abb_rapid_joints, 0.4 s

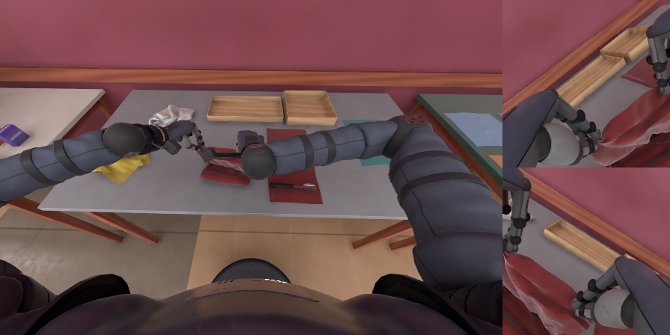R joints 81 20 -95 123 25 -92 105, 481 32 162, 27 16 -95, 96 0 28, 0, tips 15 42 126, 25 48 125, 6 53 126, -10 41 60, -21 40 54. L joints 68 68 -76 128 45 -45 55, 506 173 172, 20 -25 -95, -90 33 -27, 0, tips 15 -39 125, 25 -50 125, 7 -52 126, -10 -41 60, -21 -41 54. Torso joints 682. Base. Head 0 54. Camera 123 0 584, 58 0 -81, 0 -100 0
T_ROB_R: MoveAbsJ [80.7,20.3,-94.7,123.3,24.8,-92.3,105.1], vmax, fine, tool0;
T_ROB_R: g_MoveTo 0.0;
T_ROB_R: Set_thumb [14.9,42.4,125.7];
T_ROB_R: Set_index [24.7,48.4,125.1];
T_ROB_R: Set_middle [6.4,53.0,126.2];
T_ROB_R: Set_ring [-9.6,41.3,59.9];
T_ROB_R: Set_little [-21.2,40.4,54.4];
T_ROB_L: MoveAbsJ [67.8,68.2,-76.5,127.9,45.2,-44.8,55.0], vmax, fine, tool0;
T_ROB_L: g_MoveTo 0.0;
T_ROB_L: Set_thumb [14.6,-39.1,125.5];
T_ROB_L: Set_index [25.5,-49.6,125.4];
T_ROB_L: Set_middle [6.7,-52.2,125.6];
T_ROB_L: Set_ring [-9.5,-40.9,59.7];
T_ROB_L: Set_little [-21.2,-40.5,54.2];
Set_torso [682.3];
Set_base [0.0,0.0,0.0];
Set_head [0.0,54.4];

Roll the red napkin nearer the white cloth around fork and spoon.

T_ROB_R: MoveAbsJ [78.4,16.6,-97.9,128.6,20.7,-99.8,109.8], vmax, fine, tool0;
T_ROB_R: Set_thumb [15.8,53.0,122.9];
T_ROB_R: Set_index [22.5,44.1,124.0];
T_ROB_R: Set_middle [6.5,48.8,124.2];
T_ROB_R: Set_ring [-9.7,41.5,59.7];
T_ROB_R: Set_little [-20.8,40.4,54.9];
T_ROB_L: MoveAbsJ [62.2,74.8,-76.9,136.8,35.1,-43.7,62.4], vmax, fine, tool0;
T_ROB_L: Set_thumb [15.6,-48.3,122.7];
T_ROB_L: Set_index [23.2,-44.3,123.4];
T_ROB_L: Set_middle [6.3,-48.6,123.9];
T_ROB_L: Set_ring [-9.6,-41.1,59.6];
T_ROB_L: Set_little [-20.8,-40.5,54.1];
